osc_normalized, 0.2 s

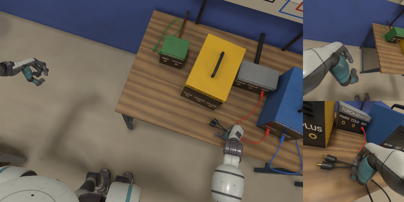R 455 -696 10, 10 11 -99, 75 -67 1, 0, tips 25 46 133, 28 65 135, 9 56 79. L 542 319 269, -28 -61 -74, -91 -7 40, 13, tips 24 -35 133, 26 -82 135, 9 -55 93. Base. Camera 195 -239 1381, 27 1 -96, 14 -99 3

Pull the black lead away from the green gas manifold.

[0.000, 0.000, 0.000, -0.005, 0.004, 0.070, 1.00, 0.000, 0.000, 0.000, 0.000, 0.000, 0.000, 0.000, 0.000, 0.000, 0.000, 0.000, 0.000, 0.000, 0.000, 0.000, 0.78, 0.000, 0.000, 0.000, 0.000, 0.000, 0.000, 0.000, 0.000, 0.000, 0.000, 0.000, 0.000]
